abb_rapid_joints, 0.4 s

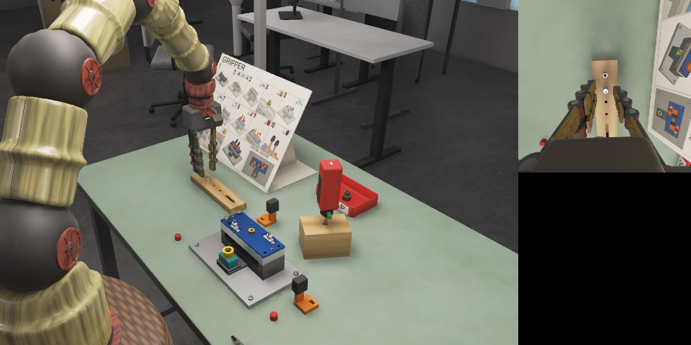R joints -33 35 27 69 0 49 -49, 612 375 67, -1 0 -100, 99 -15 0, 30. Torso joints 256. Camera -100 -562 735, 60 61 -51, 71 -70 0
MoveAbsJ [-32.7,35.3,26.8,68.5,0.1,49.3,-48.9], vmax, fine, tool0;
g_MoveTo 30.0;
Set_torso [255.5];

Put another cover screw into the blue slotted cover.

MoveAbsJ [-32.6,36.3,27.2,68.3,0.1,48.2,-48.9], vmax, fine, tool0;
